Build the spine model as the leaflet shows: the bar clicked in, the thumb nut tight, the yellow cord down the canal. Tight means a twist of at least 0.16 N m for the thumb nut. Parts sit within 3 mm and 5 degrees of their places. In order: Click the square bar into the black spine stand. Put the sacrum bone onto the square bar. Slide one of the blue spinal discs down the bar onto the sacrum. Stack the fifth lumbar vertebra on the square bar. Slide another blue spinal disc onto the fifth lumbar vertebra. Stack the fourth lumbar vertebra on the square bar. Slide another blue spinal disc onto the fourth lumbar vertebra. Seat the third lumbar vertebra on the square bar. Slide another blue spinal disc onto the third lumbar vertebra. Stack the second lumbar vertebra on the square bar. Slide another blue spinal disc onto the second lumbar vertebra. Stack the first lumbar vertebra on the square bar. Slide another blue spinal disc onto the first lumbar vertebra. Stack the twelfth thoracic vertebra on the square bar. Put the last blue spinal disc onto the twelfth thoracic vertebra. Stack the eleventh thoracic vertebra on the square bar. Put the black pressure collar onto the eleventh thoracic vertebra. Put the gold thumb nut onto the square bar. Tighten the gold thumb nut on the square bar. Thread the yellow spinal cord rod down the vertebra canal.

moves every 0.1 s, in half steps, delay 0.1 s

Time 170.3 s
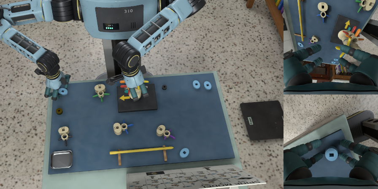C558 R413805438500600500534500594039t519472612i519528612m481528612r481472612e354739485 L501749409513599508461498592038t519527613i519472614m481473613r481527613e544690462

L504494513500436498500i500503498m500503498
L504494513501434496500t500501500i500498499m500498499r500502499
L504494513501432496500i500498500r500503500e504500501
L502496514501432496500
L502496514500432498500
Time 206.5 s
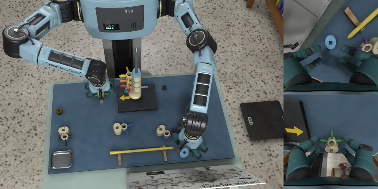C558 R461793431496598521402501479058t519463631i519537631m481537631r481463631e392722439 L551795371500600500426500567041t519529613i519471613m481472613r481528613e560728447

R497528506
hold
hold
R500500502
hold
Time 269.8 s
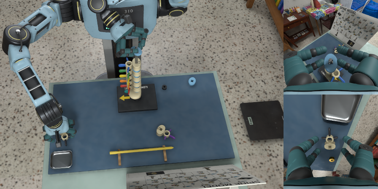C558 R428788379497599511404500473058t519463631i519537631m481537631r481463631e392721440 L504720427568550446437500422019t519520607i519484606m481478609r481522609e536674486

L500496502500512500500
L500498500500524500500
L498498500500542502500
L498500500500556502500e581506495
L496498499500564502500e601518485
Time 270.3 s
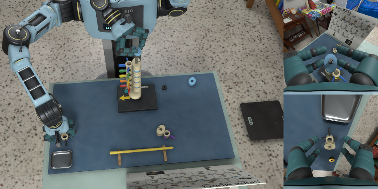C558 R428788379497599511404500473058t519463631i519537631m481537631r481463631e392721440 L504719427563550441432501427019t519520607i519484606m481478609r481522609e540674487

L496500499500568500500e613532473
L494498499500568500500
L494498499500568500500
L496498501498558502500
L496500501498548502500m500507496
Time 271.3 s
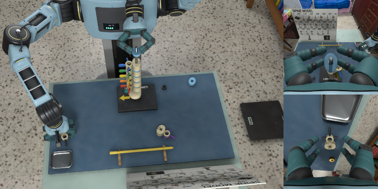C558 R428788380497599510404500473058t519463631i519537631m481537631r481463631e392721440 L500721425509550414400500490019t519520607i519484606m481478609r481522609e570683484

L501560504
L501556504
L501544504
L501524504
hold
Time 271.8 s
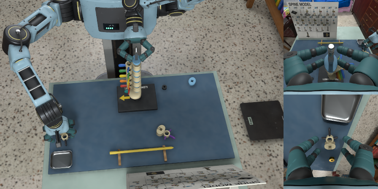C558 R428788379497599511404500473058t519463631i519537631m481537631r481463631e392721440 L500733425509550414400500490019t519520607i519484606m481478609r481522609e569684480

hold
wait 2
Lt500502501i500497502m500504498r500496498
Lt500505504i500492505m500498502r500501502
Lt500508505i500488506m500494503r500505503
Lm500494503r500506503
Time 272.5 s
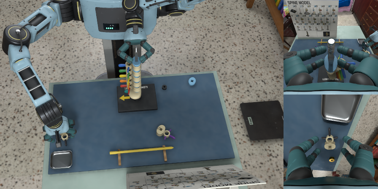C558 R428788379497599511404500473058t519463631i519537631m481537631r481463631e392721440 L500735425509550414400500490023t519521608i519482608m481478609r481523610e568685479

Lm500495502r500506502
Lr500503501
Lm500499500r500501500
hold
L502498502
L501498504502500500500
L500492518512500502500
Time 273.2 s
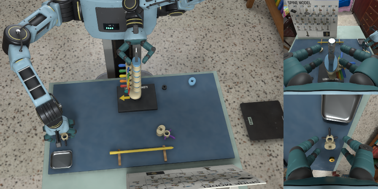C558 R428788380497599511404500473058t519463631i519537631m481537631r481463631e392721440 L501735425509550414400500490039t519528612i519473612m481472612r481528612e568685479

L497486538526500503500
L496478564546500506500e518502517
L493472580557500508500
L492458572548500506500
L494450544532500504500
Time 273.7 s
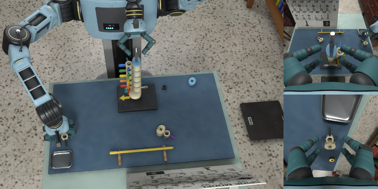C558 R428788380497599511404500473058t519463631i519537631m481537631r481463631e392721440 L500732435507570429400500490039t519528612i519472612m481472612r481528612e571685482

L497452479524500501500
L503462418526498501500
L509476368532494504500
L515490345536490505500e459526428
L522508337537482507500e446530424
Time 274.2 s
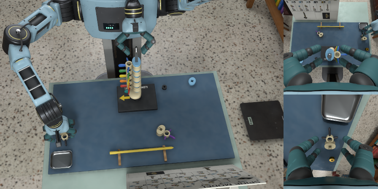C558 R428788380497599510404500473058t519463631i519537631m481537631r481463631e392721440 L499724428506582443401500489039t519528612i519472612m481472612r481528612e570687477

L527528342537476507500e436536421
L537556360537468509500e442548422
L546586381535464511500e453558425
L554616412535458513500e478564439
L561634439532456514500
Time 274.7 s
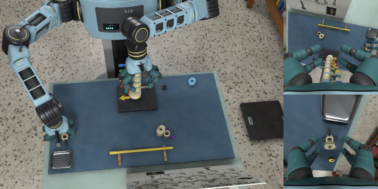C558 R428788379497599510404500473058t519463631i519537631m481537631r481463631e392721440 L506734396509596473405500470039t519528612i519472612m481472612r481528612e558695462

L566644462532450516500
L570648475530448518500
L575646480528442520500
L579644482525440522500
L583638485521436521500
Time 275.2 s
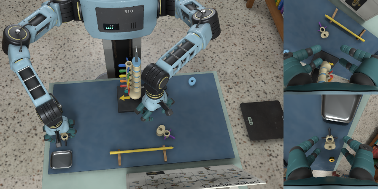C558 R428788379497599510404500473058t519463631i519537631m481537631r481463631e392721440 L519763388501600498422500438039t519528612i519472612m481472612r481528612e561709453

L582630487518440518500
L571608493510454513500
L557582495505472507500
L534548499
L516522500500494500500
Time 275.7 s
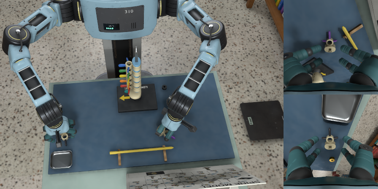C558 R428788379497599510404500473058t519463631i519537631m481537631r481463631e392721440 L532785386490599507446500416039t519528612i519472612m481472612r481528612e570723452

hold
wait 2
Li500499501m500499501
Lt500505506i500495506m500495506r500505506
Lt500517515i500483515m500483515r500517515
Lt500530518i500470518m500470518r500530518
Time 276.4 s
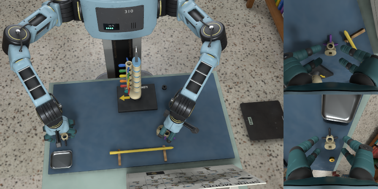C558 R428788379497599511404500473058t519463631i519537631m481537631r481463631e392721440 L534788386490599507448501414041t519529613i519471613m481471613r481529613e571724452

Lt500529513i500471514m500471514r500529514
Lt500522505
Li500487501m500487501r500513501
hold
hold
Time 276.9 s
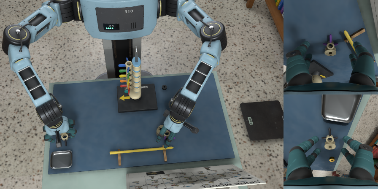C558 R428788379497599511404500473058t519463631i519537631m481537631r481463631e392721440 L534788386490599507448501414110t519565631i519438631m481438631r481562631e571724452

Lt500494500i500506500m500506500r500494500
Lt500488500i500512500m500512500r500488500
Li500512500m500512500r500488500
Lt500490500i500511500m500511500r500489500
Lt500489500i500511500m500511500r500489500
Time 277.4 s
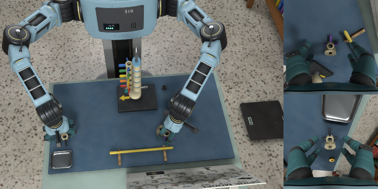C558 R428788379497599511404500473058t519463631i519537631m481537631r481463631e392721440 L534788386490599507448501414093t519555631i519446631m481445631r481555631e571724452

Lt500489500i500511500m500511500r500488500
Lt500490500i500511500m500511500r500489500
Lt500489500i500511500m500511500r500489500
Lt500489500i500511500m500511500r500489500
Lt500489500i500511500m500511500r500488500
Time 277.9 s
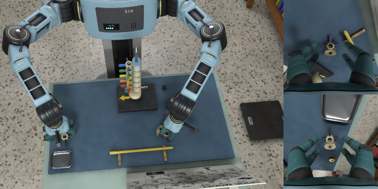C558 R428788379497599511404500473058t519463631i519537631m481537631r481463631e392721440 L534788386490599507448501414062t519539632i519461631m481460631r481540631e571724452

Li500507500r500493500
Lt500496499i500506499m500506499r500494499
Lt500496500i500505500m500505500r500495500
Lt500496499i500505499m500505499r500495499
Lt500493498i500509498m500509498r500491498
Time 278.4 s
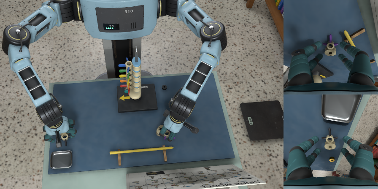C558 R428788379497599511404500473058t519463631i519537631m481537631r481463631e392721440 L534788386490599507448501414042t519529631i519471631m481471631r481529631e571724452

Lt500498500i500503500m500503500r500497500
Lt500501501i500500501m500500501r500501501
Li500497501m500497501r500503501
L500502502
L499514504
L499530504
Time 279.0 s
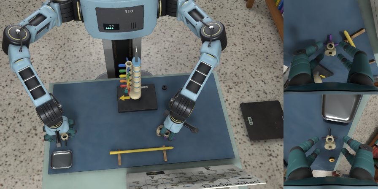C558 R428788379497599511404500473058t519463631i519537631m481537631r481463631e392721440 L534788386490599507448501414038t519527631i519473631m481473631r481527631e571724452

L499544506498500500500
L499550506e499516496
L499546506
L497536504
hold
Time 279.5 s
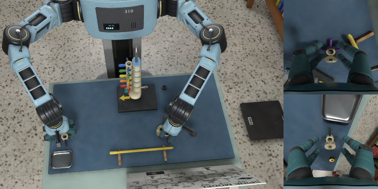C558 R428788379497599511404500473058t519463631i519537631m481537631r481463631e392721440 L534797386490599506448500414038t519527632i519473631m481473631r481527631e571727452

L499510504
hold
hold
hold
Lt500493500i500506500m500506500r500494500
Lt500487500i500512500m500512500r500488500
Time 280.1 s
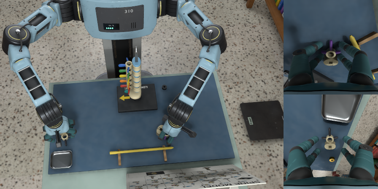C558 R428788379497599511404500473058t519463631i519537631m481537631r481463631e392721440 L534799386490599506448500414038t519527632i519473631m481473631r481527631e571728452

Lt500487500i500512500m500512500r500488500
L500498502t500493500i500511500m500511500r500489500
Lt500495500i500505500m500505500r500495500
Lt500497499i500502499m500504499r500496499
Lt500492497i500509496m500512495r500489495
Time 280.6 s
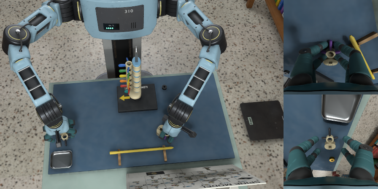C558 R428788379497599511404500473058t519463631i519537631m481537631r481463631e392721440 L534799386490599506448500414012t519514632i519486631m481483632r481517632e571728452

Lt500499500i500502500m500506499r500495499
Lm500506499r500494499
Lt500499500i500501500m500507498r500493498
Lt500494497i500508496m500513495r500487495
Lt500493496i500509495m500514494r500486494
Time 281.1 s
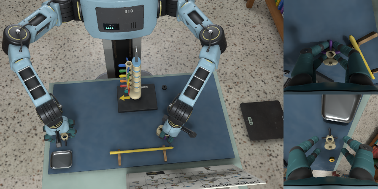C558 R428788379497599511404500473058t519463631i519537631m481537631r481463631e392721440 L534799386490599506448500414007t519511631i519488631m481483632r481517632e571728451

L500496502t500496498i500506498m500511496r500489496
L502474502m500511496
L499446504500502500500t500494498i500509497m500516494r500485494
L494410511500516500500t500493497i500511495m500518492r500483493
L487386519500534500500m500517493
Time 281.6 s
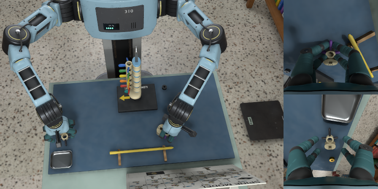C558 R428788379497599511404500473058t519463631i519537631m481537631r481463631e392721440 L534796386490599506448500414003t519510630i519490630m481484632r481516632e571727452

L480380526500556500500i500509496m500516494r500485494
L472384531500572500500t500494498m500515494
L465394538500582500500
L460402545502586500500
L456408555502586500500e483460508
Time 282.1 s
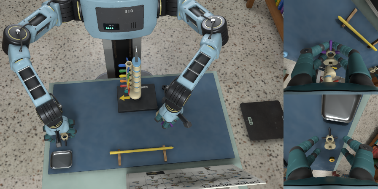C558 R428788380497599511404500473058t519463631i519537631m481537631r481463631e392721440 L531775390492599508425499434003t519509630i519490630m481484632r481516632e571718454

L453412562502586500500t500495498i500507497m500514495r500486495
L449412566500586498500m500513495r500487495
L445410565500586498500t500496498i500506497
L446404557502586498500
L447398549502586500500r500488495e456458500
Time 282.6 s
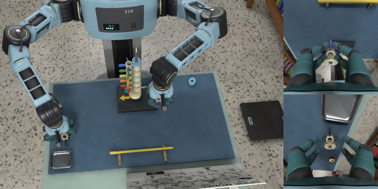C558 R428788380497599511404500473058t519463631i519537631m481537631r481463631e392721440 L520755402499599511400500494003t519509630i519490630m481484632r481516632e568710456

L446392541502588500500t500495498i500508497m500514494r500486494e445444507
L449390536502588500500t500494497i500510496m500516493r500484493e433430517
L451386532502586500500t500493498i500511496m500518493r500482493e424422526
L454386528500584500500t500493497i500511495m500518492r500482492e419424534
L456384526500584500500t500492497i500512495m500519492r500481492e415432535
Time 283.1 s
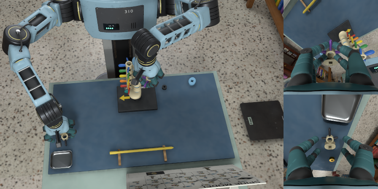C558 R428788379497599511404500473058t519463631i519537631m481537631r481463631e392721440 L510734410506599510415500553003t519509630i519490630m481484631r481516631e558698459

L458386525500584500500t500493497i500511495m500518493r500482493e415446533
L460388529500586500500i500510495m500517493r500483493e408448540
L457396539500584498500t500494498i500509496m500516494r500484494e404444558
L445422563498578500500e428444569
L438454587498566500500r500485494e465452566
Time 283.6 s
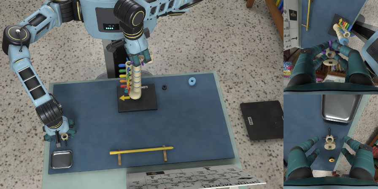C558 R428788379497599511404500473058t519463631i519537631m481537631r481463631e392721440 L501711415511599505460500592003t519509630i519490630m481484631r481516631e540685468

L444496585500544500500t500495498i500508497m500515494e499468550
L461524567500524500500i500507497m500514494r500486494
L481530540t500496498m500513495r500487495
Li500506497
hold
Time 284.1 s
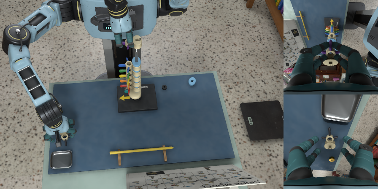C558 R428788380497599511404500473058t519463631i519537631m481537631r481463631e392721440 L491708429513599500490501599003t519509630i519490630m481484631r481516631e538677478

Li500507497m500514495
Lt500494498i500509497m500516494r500484494
Li500511496m500518493r500483493
L502502502502500500500
L500508500502498500500i500510495m500517493
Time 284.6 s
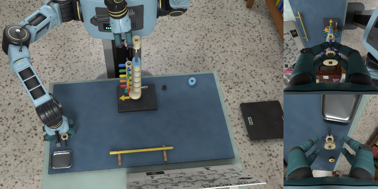C558 R428788380497599510404500473058t519463631i519537631m481537631r481463631e392721440 L490709430512599500490501599003t519509630i519490630m481484631r481516631e539677479

L500516500i500508497m500515494r500485494
L500524500t500495498i500507497m500514495r500486495
L502530502t500496498i500506497m500513495r500487495
L504534503
L503536504i500505498m500512496r500488496
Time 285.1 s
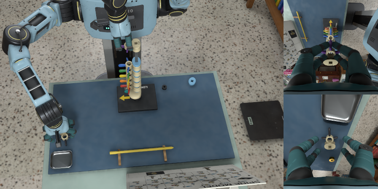C558 R428788379497599511404500473058t519463631i519537631m481537631r481463631e392721440 L490713430512599502489500599003t519510630i519490630m481484631r481516631e539678478

L501536504i500506498m500513495r500487495
L501536504t500494498i500509497m500515494r500484494e508502499
L502538502i500510496m500516493r500484493e508502499
L502544502e508502497
L502554502t500495498i500508496m500515494r500485494e511504493
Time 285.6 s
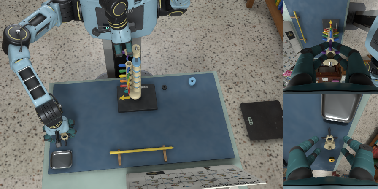C558 R428788379497599511404500473058t519463631i519537631m481537631r481463631e392721440 L490721430512599502489500599003t519509630i519490630m481484631r481516631e542678477

L501556504m500514494r500486494e511506491
L501548504t500496498i500507497m500513495r500487495e509506491
L501532504i500506497e507506493
L502516502e503504494
L502506502t500495498i500508497m500515494r500485494e501502496
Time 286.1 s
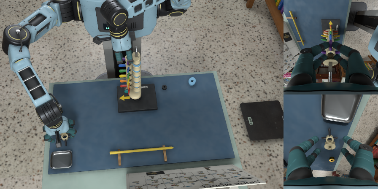C558 R428788379497599511404500473058t519463631i519537631m481537631r481463631e392721440 L490731430512599502489500599003t519509630i519490630m481484631r481516631e544679476

Lt500494498i500510496m500517493r500483493e500502498
Lt500493497i500511495m500518492r500482492
hold
Lt500494498i500510496m500517493r500483493
Lt500502502i500502501m500509498r500492498
Lt500518505i500484505m500488504r500512504
Lt500543504i500460505m500465504r500535504
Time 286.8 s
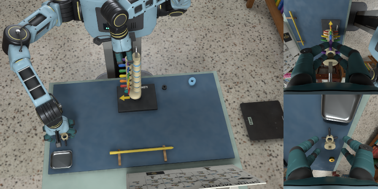C558 R428788379497599511404500473058t519463631i519537631m481537631r481463631e392721440 L490731430512599502489500599003t519510630i519490630m481484631r481516631e544679476

Lt500546501i500452502m500461502r500539502
Lt500535497i500459498m500464497r500541496
Lt500521496i500473495m500474495r500526495
Lt500511497
hold
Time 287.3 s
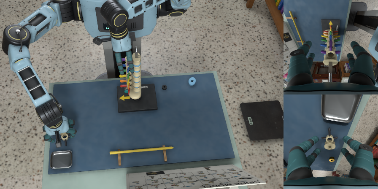C558 R428788379497599511404500473058t519463631i519537631m481537631r481463631e392721440 L490731430512599502489500599102t519560633i519441633m481443633r481559633e544679476

L502496502t500496499i500503499m500504499r500496499
L494478501t500489500i500511500m500511500r500489500
L486454500t500489500
L484430500500498500500t500489499i500511499m500510499r500489499
L496422499500496502500t500489499i500510499m500510499r500490499e473496505
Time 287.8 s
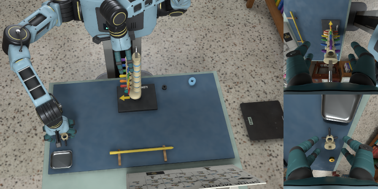C558 R428788379497599511404500473058t519463631i519537631m481537631r481463631e392721440 L489728430512599502489500599096t519556632i519444632m481444632r481556632e543679476

L548448506500486502500t500489496i500510498m500510499r500490498e524490519
L603484516499474504500t500487488i500512491m500511492r500488491
L647516530499464504500t500483483i500514486m500513487r500486486e634504536
L662536542499458504500t500487487i500515486m500515485r500485486e656524537
L658550553499456504500t500498500i500507498m500507498r500493498e664546538
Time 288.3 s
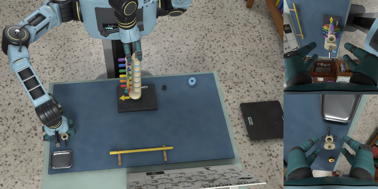C558 R427788379497599511404500473058t519463631i519537631m481537631r481463631e392721440 L497720430510599502480500598065t519539624i519458627m481457628r481542627e551677481

L647562562499454504500t500499498i500503495m500503495r500497495e660564543
L635582562499452504500i500500499m500500499r500500499e652584542
L623600559500450502500t500492495i500508496m500509496r500492496e638598543
L609622549498450502500t500498497i500503495m500504494r500497495e622612536
L598634539498450502500t500497499i500504498m500503498r500496498e604618538
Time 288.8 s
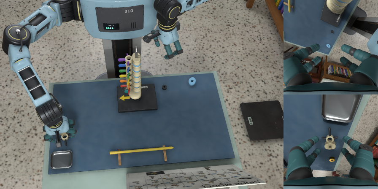C558 R428788380497599511404500473058t519463631i519537631m481537631r481463631e392721440 L530734441505600504448499585044t519529614i519469617m481468618r481531617e584690490

L587644532498450502500t500494497i500509496m500509496r500491496e590628536
L579648529497448504500t500501500i500499498m500499498r500501498e573626544
L572652524496448501500t500503500e560624548
L568654521496448501500e549628555
L562654518496450501500e535620557
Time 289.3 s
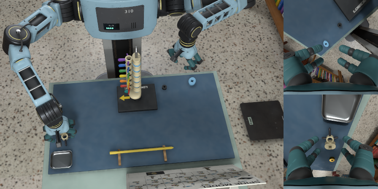C558 R428788379497599511404500473058t519463631i519537631m481537631r481463631e392721440 L548763447501600503421499561036t519526612i519474613m481474613r481526613e602716498

L558650516496454501500i500499500r500501500e524606560
L549628513496468499500e513576552
L537598511496482497500
L521560507498492498500
L510528503
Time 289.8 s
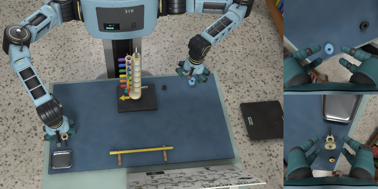C558 R428788380497599510404500473058t519463631i519537631m481537631r481463631e392721440 L559791450499600501407499537041t519528613i519471613m481471613r481529613e607736509

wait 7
L498498502
hold
hold
hold
L498516502t500499500i500501500m500501500r500499500
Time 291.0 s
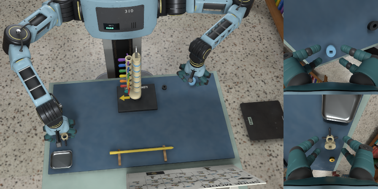C558 R428788380497599511404500473058t519463631i519537631m481537631r481463631e392721440 L561795450500600501407500536041t519528613i519471613m481471613r481529613e607737510

L498534502498498500500t500497499i500505499m500505499r500495499
L498548502t500499500i500501500m500501500r500499500
L498548502t500497499i500505498m500505498r500495498
L498542502t500501500i500498500m500498500r500502500
L500534502m500499499
